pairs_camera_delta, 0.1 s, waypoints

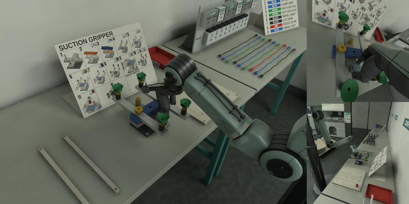R 37 44 885, 2 85 53, -17 -52 84, 17, tips 19 31 148, 21 81 150, 8 53 78, -13 50 70. Base. Camera 669, 6 -78 -62

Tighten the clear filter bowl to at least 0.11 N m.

position x=+0 y=+0 z=+0 rotation rx=+1.0 ry=-8.6 rz=-6.3 grip=+1 thumb thumb_x=+0 thumb_y=+0 thumb_z=+0 index index_x=+0 index_y=-1 index_z=+0 middle middle_x=+0 middle_y=+0 middle_z=-1 ring ring_x=+0 ring_y=+0 ring_z=+0 | base forward=+0 left=+0 turn_left=+0.1
